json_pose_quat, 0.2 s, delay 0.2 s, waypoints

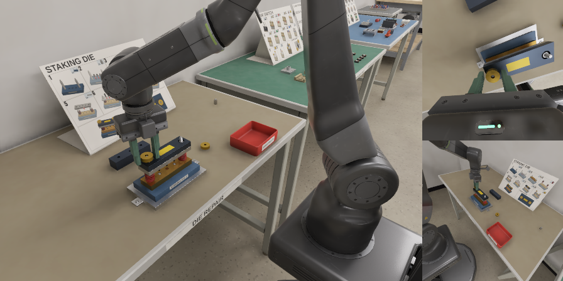R 475 234 123, -1 0 -100, -22 -98 0, 39. Base. Camera -36 546 544, 57 -61 -54, -73 -68 0
{"arm": {"position": [0.475, 0.234, 0.123], "rotation": [0.002, 0.994, -0.109, -0.003], "gripper": 0.039}, "base": [0.000, 0.000, 0.000]}

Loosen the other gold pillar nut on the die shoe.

{"arm": {"rotation": [0.004, 0.864, -0.504, 0.000]}}
